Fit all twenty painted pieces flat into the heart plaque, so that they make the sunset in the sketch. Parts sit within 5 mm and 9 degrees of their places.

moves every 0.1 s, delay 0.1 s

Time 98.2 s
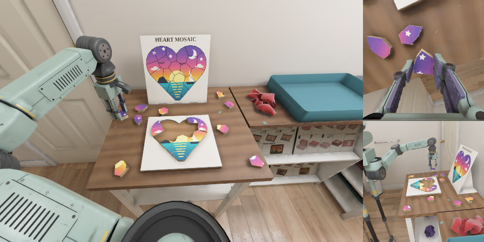C545 R442600359500600500474500403039e421554272 E495546

R556498494500471500500
R559500494500469500500
R558500494500469499500e511490518
R552500494500472499500e509498520
R545501495500476499500
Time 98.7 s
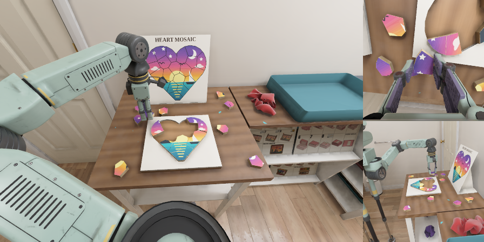C545 R471598356499600500527500404039e426546279 E495546

R532505497500484499500
R519509498500490499500
R509510499500495499500
R502508500
R500504500
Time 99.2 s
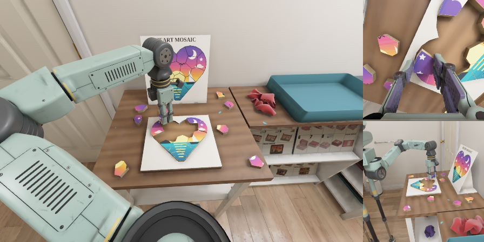C545 R487601354500600500552500415039e429545285 E495546

hold
hold
R500501500
R501502501
R501504501
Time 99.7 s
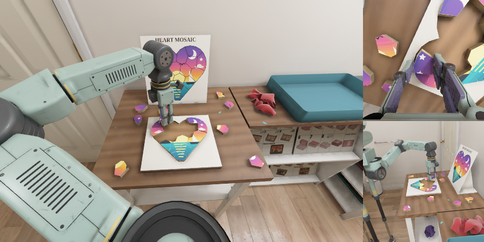C545 R487603354500600500552500415039e429545285 E495546

R500505500
R500508499
R500510500
R499507501
R498503502
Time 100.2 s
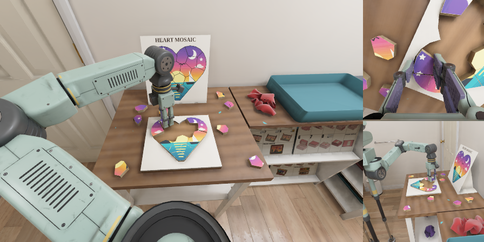C545 R487607354500600500552500415039e429547286 E495546

hold
R499501501
hold
hold
R500501500500500500514
R500501500500500500506
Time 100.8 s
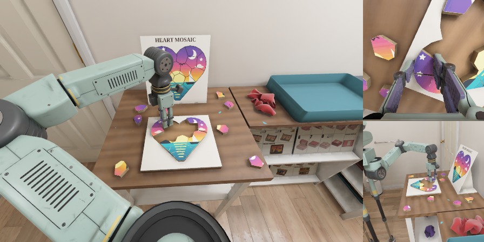C545 R487607355500600500552500415039e428548286 E495546

hold
hold
R500498500
R500492500
R501485500
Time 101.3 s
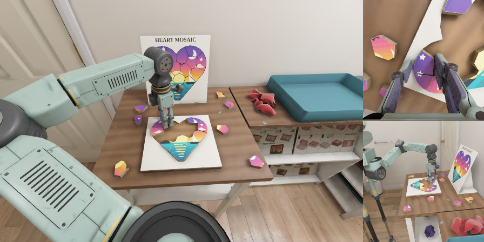C545 R487607355500600500552500415045e428547286 E495546

R507485501
R516490503500502500516e506502512
R530495506500503500500e512504523
R544498508500503501500
R555500511500504501500
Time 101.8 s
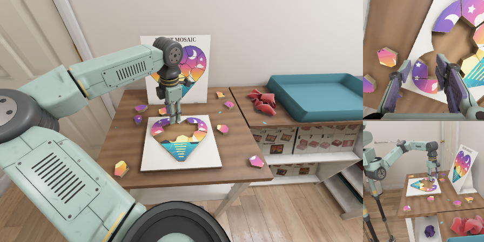C546 R496601357500600500550500413054e432547291 E495546

R562500515500505500500e536500542
R563500518501506499500e540513547
R563501521501506499500e545516546
R560501525500505500500
R559500529501505500500
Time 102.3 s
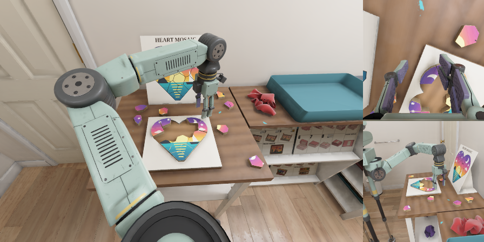C546 R530601367500600499541499409061e452549315 E495546

R555499536501505500500
R548500543501505499500
R538501551501506499500
R528501558501506499500
R513503557501505500500e555507508
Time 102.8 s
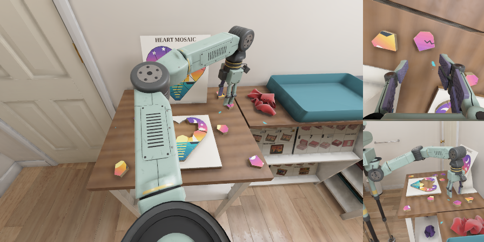C545 R555601389500600498532499405061e485552331 E495546

R500506552502504500500
R494510536
R494513522502502500500
R495509512
hold
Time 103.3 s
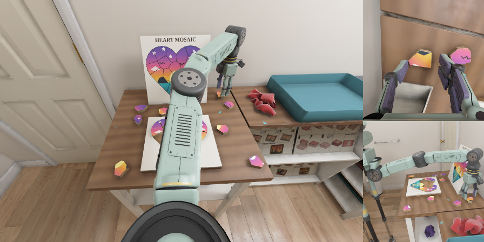C546 R556606409500600499526499403061e508557334 E495546

hold
hold
R500505503500498500500
R500510505500496500500
R501511503
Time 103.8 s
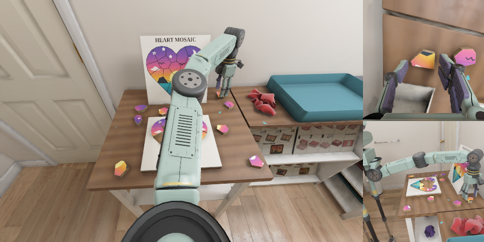C545 R556607411500600500528500404061e509558334 E495546

R500508501
R499504500
R499502500
hold
R500500500500499500486
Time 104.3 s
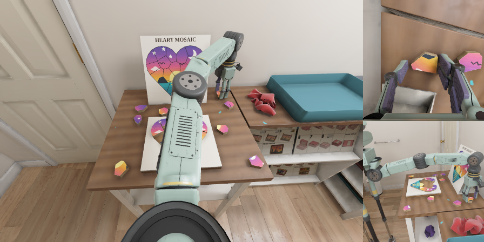C545 R555610411500600500529500404061e509560335 E495546

hold
hold
hold
hold
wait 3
R500491500
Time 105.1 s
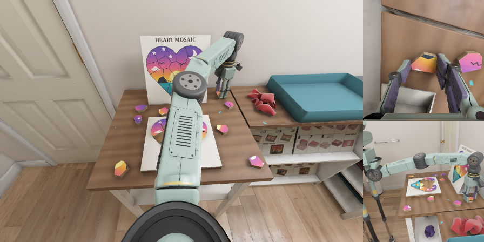C545 R555610411500600500530500405051e509560335 E495546

R501481499500501500500
R503476494500502500500
R504477486500504500500
R502482473500508500500
R496487460500512500500
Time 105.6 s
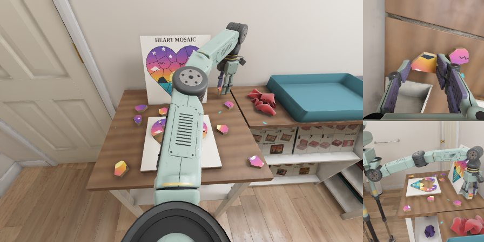C545 R557601408499600500527500404051e508555334 E495546

R484493451499515500500
R472497448498517499500
R464500451498518499500
R459500454498518500500
R455500455498519500500
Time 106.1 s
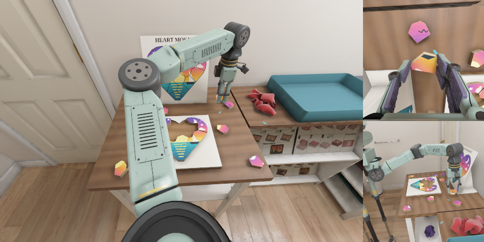C545 R547598383500600502499502400051e476549327 E495546

R452500457498519500500
R452500460498518500500
R451500462498518501500
R450500463498518501500
R448501464499518500500
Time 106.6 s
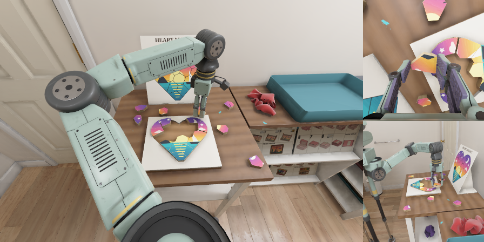C545 R521598360500600501465501406051e447550310 E495546

R447500465499518500500
R448500466499518500500e463507450
R452500469498517501500e470499449
R460501475498514501500e478502458
R471505482499510500500e485507470
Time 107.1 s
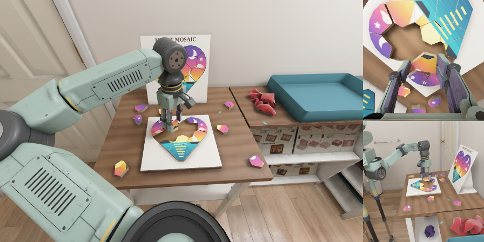C545 R494597341500600501436501423051e426554285 E495546

R482509490499506500500e491503480
R492510496e497495488
R498508499e500491493
R500504500
hold
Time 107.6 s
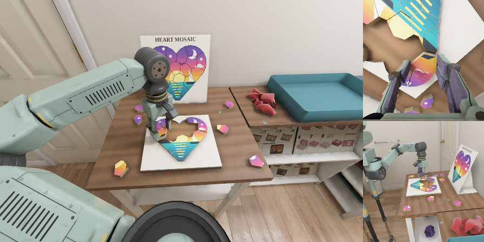C545 R486601336500600500429500430051e421553274 E495546

hold
R499501500
R499502500
R499504500
R499505500500499500500
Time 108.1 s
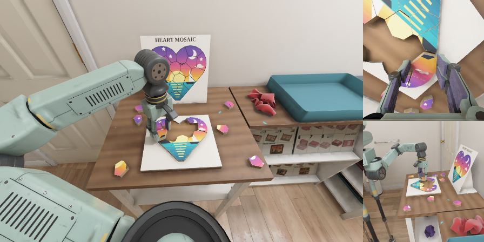C545 R485602336500600500429500430051e421553274 E495546

R500506500
R500506500
R499505500
R498503500
R498501500
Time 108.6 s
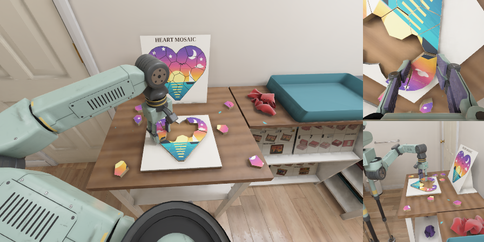C545 R485605336500600500429500429051e421555273 E495546

R499501500
hold
R500500500
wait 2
R500500500500500500515
R500500500500500500506
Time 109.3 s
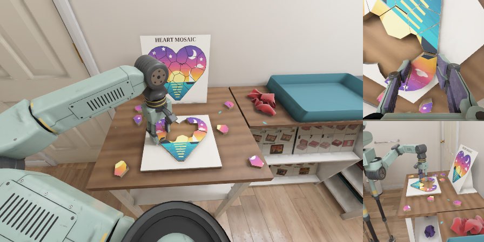C545 R485606336500600500429500429051e420555273 E495546

hold
hold
R500496500
R500488500
R498486498500497500500
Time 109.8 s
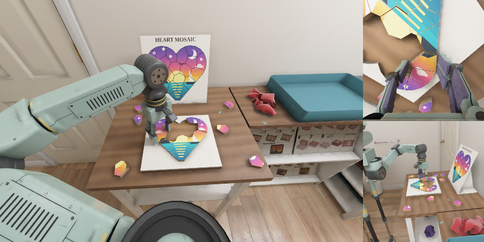C546 R485604336500600500429500429057e420555273 E495546

R495491496500492500500
R490496490500484500495
R484498483500473500500
R478499477500463500500
R474500473500456500500
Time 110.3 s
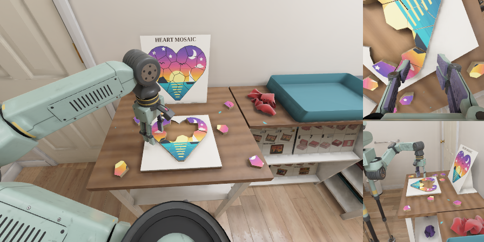C545 R479601330500600500455500411052e420551265 E495546

R471500471500452500500
R471500471500452500500e504485446
R471500470500451500500e503497450
R471500470500452500500e503506454
R472502472499454500500
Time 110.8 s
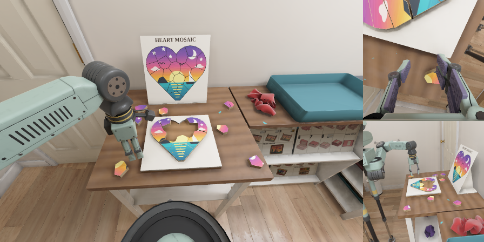C545 R464601314500600501542501409052e419546238 E495546

R476504475499459500500
R481508481500468500500
R487512488500480501500
R493511494499489501500
R498505497
